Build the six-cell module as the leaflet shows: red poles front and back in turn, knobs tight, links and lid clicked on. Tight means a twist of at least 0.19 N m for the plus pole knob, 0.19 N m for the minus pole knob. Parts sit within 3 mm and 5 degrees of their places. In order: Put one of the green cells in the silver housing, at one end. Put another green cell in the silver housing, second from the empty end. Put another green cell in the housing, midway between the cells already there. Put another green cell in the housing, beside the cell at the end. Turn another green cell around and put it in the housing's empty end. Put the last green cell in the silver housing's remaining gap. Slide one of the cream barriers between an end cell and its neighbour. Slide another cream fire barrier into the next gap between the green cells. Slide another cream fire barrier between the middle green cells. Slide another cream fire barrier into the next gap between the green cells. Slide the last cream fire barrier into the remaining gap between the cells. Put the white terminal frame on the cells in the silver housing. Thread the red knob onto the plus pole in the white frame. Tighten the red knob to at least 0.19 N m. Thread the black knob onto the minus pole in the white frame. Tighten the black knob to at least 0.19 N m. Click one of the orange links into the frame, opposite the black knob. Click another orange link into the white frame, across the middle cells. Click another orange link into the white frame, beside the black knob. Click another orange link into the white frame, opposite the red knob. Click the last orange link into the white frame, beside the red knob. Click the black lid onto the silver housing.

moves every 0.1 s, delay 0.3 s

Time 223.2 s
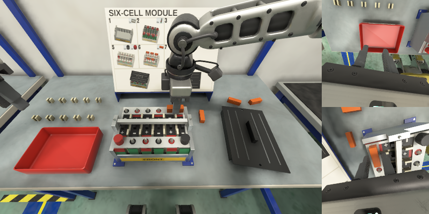C549 R512576314500600500502500400030e580505297 L415555296500600501599500484036e372520241 E500549

R515509537500503500508
R516528537499504500500
R513538531500504500500
R509540521501503500500
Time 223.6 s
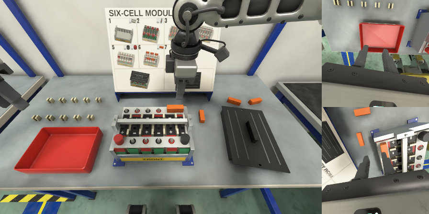C549 R517570326500600500498500400034e582505296 L415554296500600501599500484036e372520242 E500549

R505537512501502500500
R502529505e495511504
R500520502
R500510501
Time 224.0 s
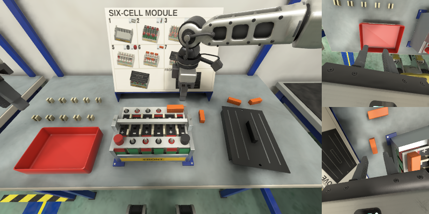C549 R521585335500600500493500400038e581512298 L415554296500600501599500484036e372520241 E500549

hold
hold
hold
R500510500500499500500
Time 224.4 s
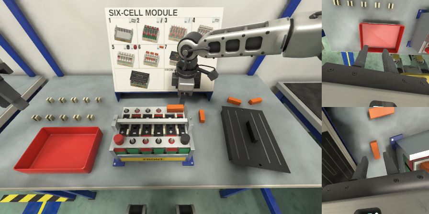C549 R521592336500600500493500400038e580516299 L415554296500600501599500484036e372520241 E500549

R500519500
R500522499500499500500
R500519499
R500514500
R500509500
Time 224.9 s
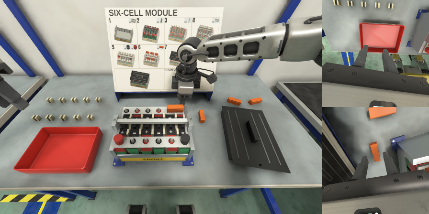C549 R521596336500600500494500400038e579518300 L415554296500600501599500484036e372520241 E500549

R500504500
R500502500
hold
R500501500500500500462
